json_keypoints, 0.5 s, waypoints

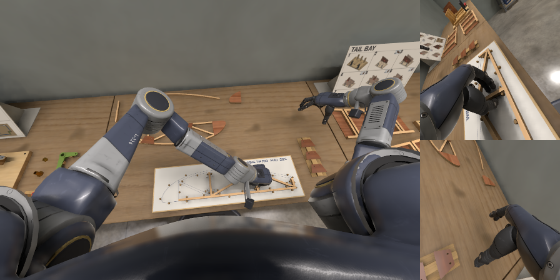R 466 -508 146, 0 0 -100, 77 64 0, 96, tips 15 -11 123, 23 103 125, 6 102 126, -10 40 66, -21 39 60. L 213 -224 34, 1 -4 -100, -2 100 -4, 20, tips 15 -28 124, 24 -63 125, 7 -64 125, -10 -40 66, -21 -39 59. Base. Head -6 63. Camera 96 -9 716, 45 -4 -89, -10 -100 0
{"right": {"points": [465.8, -507.5, 266.5, 421.2, -544.9, 146.6, 510.2, -470.5, 146.4], "thumb": [14.8, -11.3, 123.3], "index": [22.7, 102.9, 125.2], "middle": [6.0, 101.7, 125.7], "ring": [-9.6, 40.2, 65.8], "little": [-21.2, 39.1, 59.6]}, "left": {"points": [212.6, -219.7, 153.7, 213.1, -204.2, 33.0, 213.9, -244.4, 34.5], "thumb": [14.7, -28.2, 124.5], "index": [24.2, -63.2, 125.2], "middle": [6.9, -63.6, 125.3], "ring": [-10.1, -40.3, 65.8], "little": [-21.0, -38.8, 59.4]}, "base": [0.0, 0.0, 0.000], "head": [-0.099, 1.099]}

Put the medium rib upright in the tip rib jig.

{"right": {"points": [465.9, -507.8, 266.3, 423.4, -543.4, 146.4, 508.2, -472.5, 146.2], "thumb": [14.8, -8.6, 124.2], "index": [23.3, 98.9, 125.1], "middle": [6.2, 100.0, 125.2], "ring": [-9.7, 40.4, 65.4], "little": [-21.2, 39.1, 59.5]}, "left": {"points": [215.4, -216.6, 189.5, 216.2, -201.7, 68.9, 216.0, -240.4, 70.3], "thumb": [14.3, -29.2, 124.4], "index": [24.1, -63.0, 125.3], "middle": [6.8, -63.7, 125.3], "ring": [-10.1, -40.4, 65.6], "little": [-20.8, -38.8, 59.4]}, "base": [-0.1, -0.1, 0.000]}
